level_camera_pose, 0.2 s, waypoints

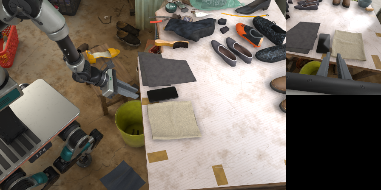R -33 970 704, 74 67 9, 13 -1 -99, 22. Camera 1652, 0 81 58, 100 -1 0
R492742426574567509513499401022

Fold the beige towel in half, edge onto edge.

done
